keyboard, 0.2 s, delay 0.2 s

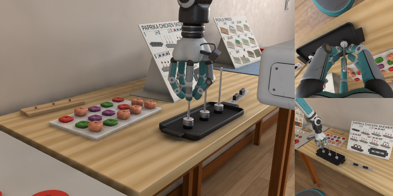R 115 228 811, -1 100 1, -87 -1 50, 24, tips 0 -20 147, 19 -6 147, 11 16 147, -12 16 147, -19 -6 147. Base. Camera 334, 0 29 96, 100 0 0

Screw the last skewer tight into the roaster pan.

> q23
